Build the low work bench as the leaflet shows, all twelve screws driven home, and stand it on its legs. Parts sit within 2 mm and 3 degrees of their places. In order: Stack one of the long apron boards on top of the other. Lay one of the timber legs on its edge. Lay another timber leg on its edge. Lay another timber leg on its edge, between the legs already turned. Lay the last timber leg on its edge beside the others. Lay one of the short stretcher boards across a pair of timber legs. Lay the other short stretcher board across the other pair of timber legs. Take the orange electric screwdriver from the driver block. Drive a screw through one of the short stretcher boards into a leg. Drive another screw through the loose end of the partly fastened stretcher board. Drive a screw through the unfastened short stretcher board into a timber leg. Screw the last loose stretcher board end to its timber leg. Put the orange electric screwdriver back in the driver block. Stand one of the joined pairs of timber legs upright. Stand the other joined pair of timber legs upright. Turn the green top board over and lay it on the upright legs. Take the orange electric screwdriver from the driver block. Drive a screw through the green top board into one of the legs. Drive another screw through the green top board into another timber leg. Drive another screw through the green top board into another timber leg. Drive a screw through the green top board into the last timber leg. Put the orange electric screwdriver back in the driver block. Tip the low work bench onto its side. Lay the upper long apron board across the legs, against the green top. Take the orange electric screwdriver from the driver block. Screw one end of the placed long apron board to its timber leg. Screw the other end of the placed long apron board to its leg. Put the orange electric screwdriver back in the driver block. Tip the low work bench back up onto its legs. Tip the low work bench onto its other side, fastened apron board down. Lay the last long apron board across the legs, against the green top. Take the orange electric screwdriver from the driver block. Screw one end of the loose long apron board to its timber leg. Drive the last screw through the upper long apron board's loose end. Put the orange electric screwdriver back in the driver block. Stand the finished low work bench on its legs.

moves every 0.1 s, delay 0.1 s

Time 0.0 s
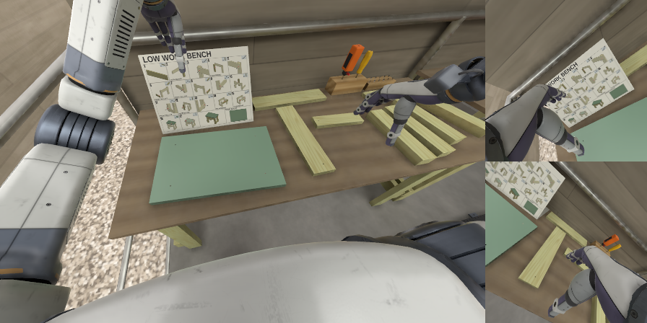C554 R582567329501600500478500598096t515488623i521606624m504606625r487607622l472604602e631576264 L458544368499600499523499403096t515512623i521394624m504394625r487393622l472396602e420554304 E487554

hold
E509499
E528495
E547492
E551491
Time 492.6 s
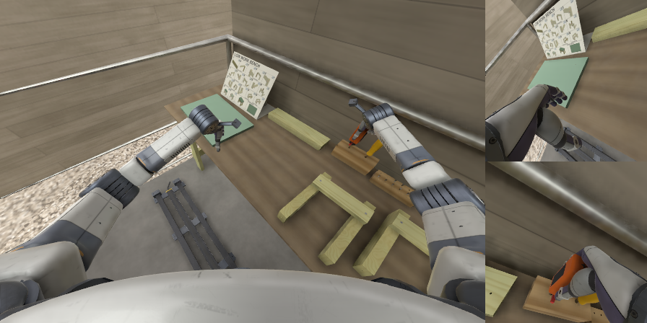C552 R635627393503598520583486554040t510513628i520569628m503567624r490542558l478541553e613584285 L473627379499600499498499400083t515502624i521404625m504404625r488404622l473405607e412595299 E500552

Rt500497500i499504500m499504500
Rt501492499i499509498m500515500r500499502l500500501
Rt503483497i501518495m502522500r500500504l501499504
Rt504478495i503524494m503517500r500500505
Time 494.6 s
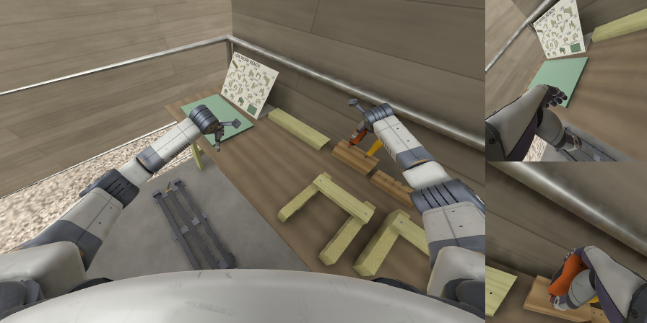C552 R635627393503598520583486554074t515502624i524591625m506591625r490540566l478539559e614584285 L473627380499600500498499400083t515502624i521404625m504404625r488404622l473405607e412595299 E500552

R496487497495498503500
R496482497495498503500
R497476497495497503500
R497469497
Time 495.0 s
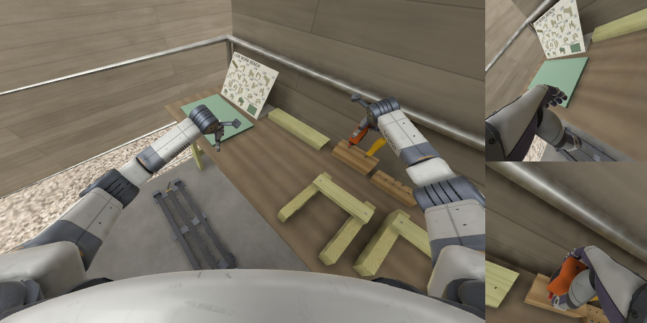C552 R634622392499599515582492556074t515502625i524591625m506591625r490540566l479539559e614582286 L473627380499600500498499400083t515502624i521404625m504404625r488404622l473405607e412595299 E500552

R495462497498499501500e506484502
R490461494
R483464488
R477473482
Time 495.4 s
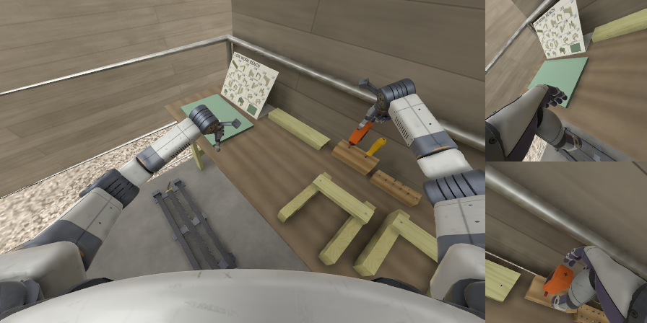C552 R632608391497599512581495558074t515502625i524591625m506591625r490540566l479539559e617576287 L473627380499600500498499400083t515502624i521404625m504404625r488404622l473405607e412595299 E500552

R474481478
R476489479
R482493484
R490497491
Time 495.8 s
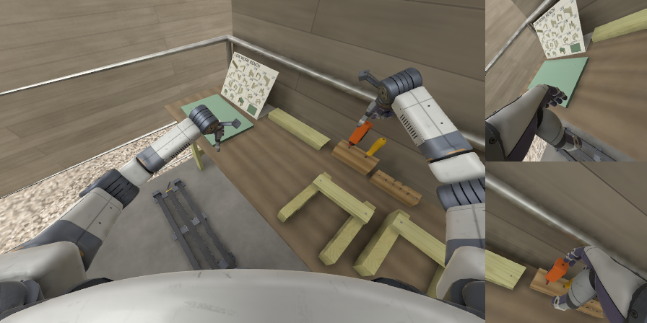C552 R622599383498599512581495558074t515502625i524591625m506591625r490540566l479539559e620576282 L473627380499600500497499400083t515502624i521404625m504404625r488404622l473405607e412595299 E500552

R496499496
hold
hold
hold
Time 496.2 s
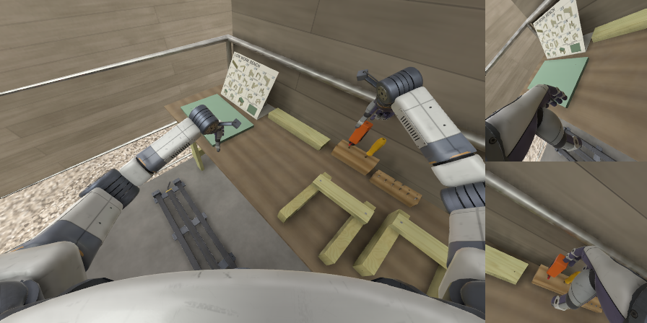C552 R620598380497599512581495558074t515502625i524591625m506591625r490540566l479539559e621576281 L473627380499600499498499400083t515502624i521404625m504404625r488404622l473405607e412595299 E500552

hold
hold
R500501501
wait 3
B500499497
B498498488
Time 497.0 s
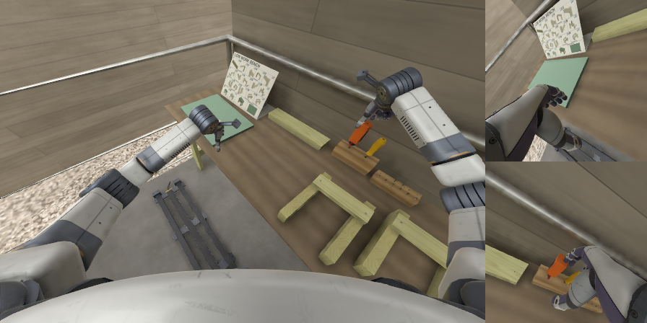C552 R620598381497599512581496558074t515502625i524591625m506591625r490540566l479539559e621576281 L473627380499600500498499400083t515502624i521404625m504404625r488404622l473405607e412595299 E500552

B495497474
B494495460
B492492448
B490491439
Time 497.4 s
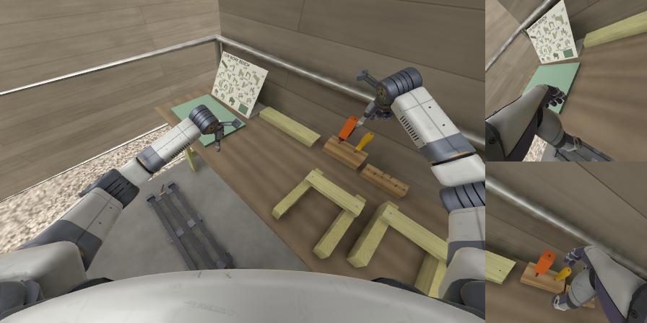C552 R620598380497599512581495558074t515502625i524591625m506591625r490540566l479539559e623576278 L473627379499600499498499400083t515502624i521404625m504404625r488404622l473405607e415595300 E500552

B489489432
B490488428
B490487425
B491487425
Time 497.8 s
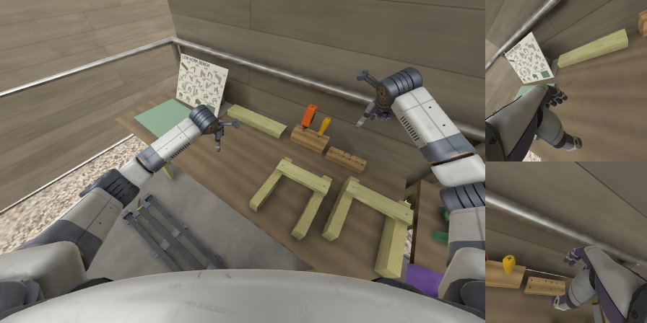C552 R620598381497599512581495558074t515502625i524591625m506591625r490540566l479539559e624576277 L473627380499600499497499400083t515502624i521404625m504404625r488404622l473405607e415595301 E500552

B492487428
B493488434
B494489442
B496491453
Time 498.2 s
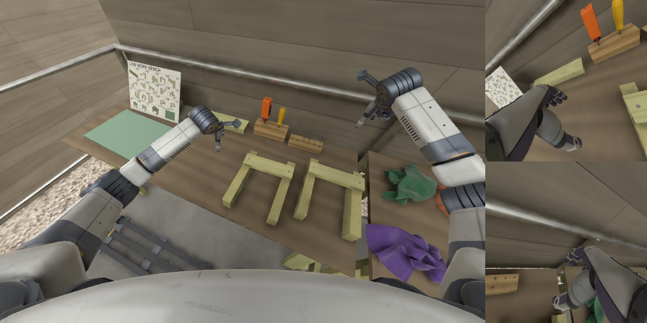C552 R619599381497599512581496558074t515502625i524591625m506591625r490540566l479539559e621576281 L473627380498600499497499400083t515502624i521404625m504404625r488404622l473405607e412595299 E500552

B498493466
B499496479
B499498491
hold
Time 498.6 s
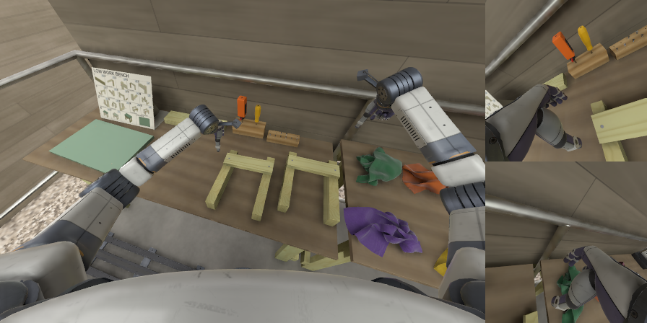C552 R619599381497599512581496558074t515502625i524591625m506591625r490540566l479539559e620576281 L473627380498600499498499400083t515502624i521404625m504404625r488404622l473405607e411595299 E500552

hold
hold
hold
hold
